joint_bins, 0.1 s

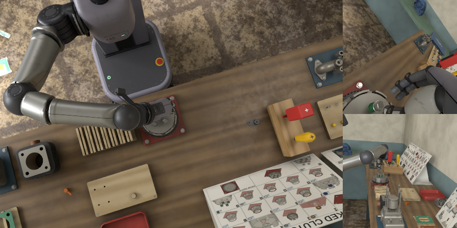R joints 117 32 82 100 -49 -60 -31, 417 72 151, 0 0 -100, -7 100 0, 17, tips 13 24 105, 20 54 106, 5 54 106, -8 34 55. Torso joints 621. Base. Camera 548 61 1122, -11 3 -99, 31 95 0

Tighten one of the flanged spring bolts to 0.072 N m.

122 122 132 117 134 113 105 56 128 128 128 128 128 128 128 128 128 128 128 128 128 128 128 128
